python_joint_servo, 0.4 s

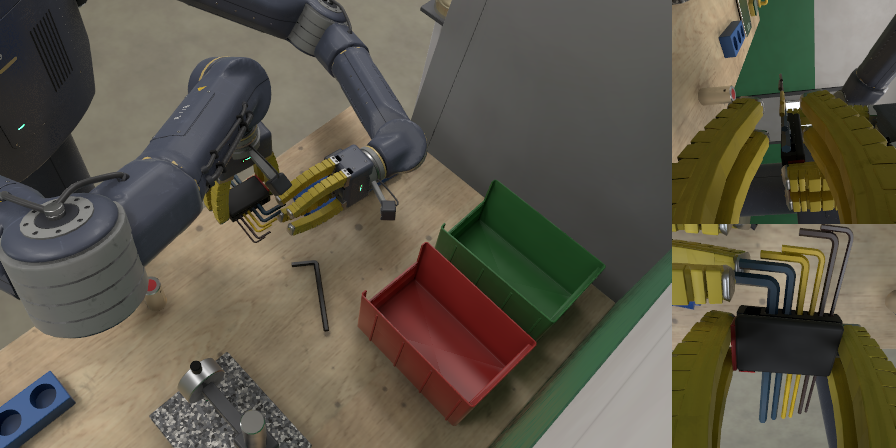R joints 111 14 -108 120 -101 83 -72, 424 10 1073, 1 0 -100, -51 -86 0, 72. L joints 54 31 -61 88 -58 88 -20, 500 7 1074, -51 -86 0, 0 0 100, 27. Camera 729 -487 1929, -15 51 -85, 93 37 6
right.servo_j([1.944, 0.244, -1.880, 2.097, -1.770, 1.442, -1.264])
right.gripper.move(0.072)
left.servo_j([0.947, 0.546, -1.072, 1.535, -1.010, 1.528, -0.342])
left.gripper.move(0.027)

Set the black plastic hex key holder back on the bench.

right.servo_j([1.945, 0.245, -1.879, 2.096, -1.768, 1.443, -1.265])
right.gripper.move(0.062)
left.servo_j([0.950, 0.548, -1.072, 1.522, -1.011, 1.540, -0.351])
left.gripper.move(0.026)
